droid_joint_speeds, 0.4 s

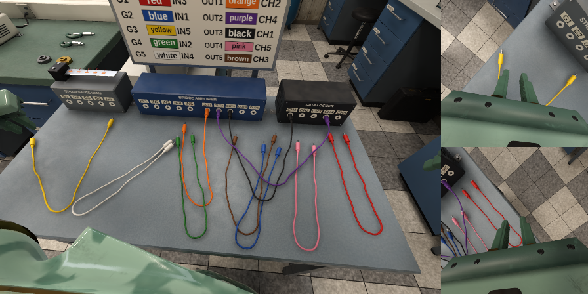R joints 121 69 -111 125 106 -94 99, 464 -319 153, 33 -8 -94, -23 -97 0, 23. L joints 66 114 -78 107 100 -63 61, 306 649 90, 25 23 -94, 70 -71 1, 23. Torso joints 305. Base. Head 19 53. Camera 148 24 472, 57 20 -80, 33 -94 0

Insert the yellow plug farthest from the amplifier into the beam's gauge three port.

[0.00, 0.00, 0.00, 0.00, 0.00, 0.00, 0.00, 0.80, -0.03, 0.00, -0.08, -0.23, 0.07, 0.09, -0.11, 0.79, 0.000, 0.000, 0.000, 0.000, 0.00, 0.00]
